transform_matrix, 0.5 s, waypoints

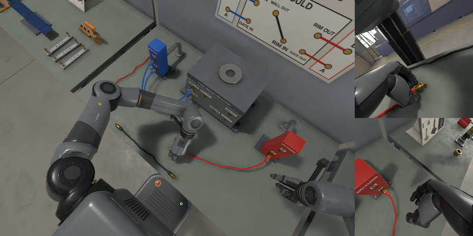R 485 -279 195, 7 54 -84, 9 -84 -54, 31, tips 17 23 123, 26 71 125, 6 71 125, -13 40 66. L 355 108 18, -11 9 -99, 95 29 -8, 22, tips 17 -28 124, 25 -66 125, 6 -66 124, -13 -41 67. Base. Camera 250 6 871, 27 21 -94, 62 -78 0
right matrix: 0.994 0.087 0.067 0.485 0.037 -0.840 0.541 -0.279 0.104 -0.535 -0.838 0.195; gripper: 0.031; thumb: 0.017 0.023 0.123; index: 0.026 0.071 0.125; middle: 0.006 0.071 0.125; ring: -0.013 0.040 0.066
left matrix: -0.285 0.952 -0.110 0.355 0.951 0.295 0.093 0.108 0.121 -0.078 -0.990 0.018; gripper: 0.022; thumb: 0.017 -0.028 0.124; index: 0.025 -0.066 0.125; middle: 0.006 -0.066 0.124; ring: -0.013 -0.041 0.067
base: 0.000 0.000 0.000

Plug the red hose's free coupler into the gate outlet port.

right matrix: 0.994 0.087 0.067 0.485 0.037 -0.840 0.541 -0.279 0.104 -0.536 -0.838 0.195; thumb: 0.017 0.024 0.123; ring: -0.013 0.040 0.067
left matrix: -0.284 0.952 -0.111 0.355 0.951 0.294 0.093 0.108 0.121 -0.079 -0.989 0.017; gripper: 0.001; thumb: 0.017 -0.034 0.124; index: 0.024 -0.059 0.125; middle: 0.006 -0.061 0.124
